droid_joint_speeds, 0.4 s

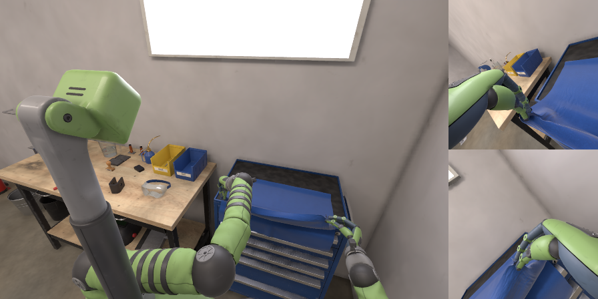R joints 110 87 96 128 -143 19 114, 568 -474 1075, 73 64 -23, 68 -72 15, 0, tips 13 31 147, 24 44 144, 5 44 144. L joints -92 89 -87 103 27 50 61, 569 2 1074, 16 19 -97, -60 -76 -25, 0, tips 10 -33 146, 21 -40 142, 8 -47 147. Torso joints 523. Camera -174 -262 1761, 83 29 -48, 33 -94 -1

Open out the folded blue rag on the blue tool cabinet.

[0.14, 0.04, -0.32, -0.10, 0.08, -0.42, -0.25, 1.00, 0.000, 0.000, 0.000, 0.000, 0.000, 0.000, 0.000, 0.000, 0.000, 0.02, 0.07, 0.18, 0.10, 0.17, 0.04, 0.18, 1.00, 0.000, 0.000, 0.000, 0.000, 0.000, 0.000, 0.000, 0.000, 0.000, -0.001]
